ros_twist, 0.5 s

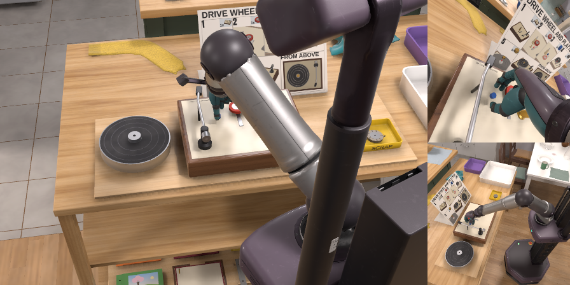R 634 -67 109, 0 0 -100, 81 -58 0, 35, tips 15 21 124, 24 72 125, 6 72 125, -10 40 66, -21 39 60. Base. Camera -392 533 1112, 63 -36 -69, -50 -87 0

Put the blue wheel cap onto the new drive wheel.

twist: {linear: {x: 0.000, y: -0.001, z: -0.018}, angular: {x: 0.00, y: 0.00, z: 0.00}}
gripper: {position: 0.020}
thumb: {thumb_x: 0.000, thumb_y: 0.008, thumb_z: -0.001}
index: {index_x: -0.001, index_y: -0.006, index_z: -0.001}
middle: {middle_x: 0.000, middle_y: -0.006, middle_z: -0.001}
ring: {ring_x: 0.000, ring_y: 0.000, ring_z: 0.000}
little: {little_x: 0.000, little_y: 0.000, little_z: 0.000}
cmd_vel: {linear: {x: 0.000, y: 0.000}, angular: {z: 0.000}}
